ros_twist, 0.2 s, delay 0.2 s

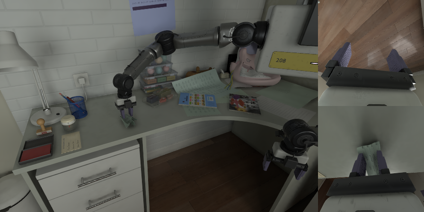R 351 -704 790, 1 0 -100, -79 62 -1, 30. L 379 -7 731, 0 0 -100, 0 100 0, 94. Camera 978 -250 1263, -80 -35 -49, -40 92 0

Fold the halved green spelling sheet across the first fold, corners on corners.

right_twist: {linear: {x: 0.009, y: 0.009, z: 0.001}, angular: {x: 0.00, y: 0.00, z: 0.07}}
right_gripper: {position: 0.022}
left_twist: {linear: {x: 0.000, y: 0.000, z: 0.000}, angular: {x: 0.00, y: 0.00, z: 0.00}}
left_gripper: {position: 0.094}
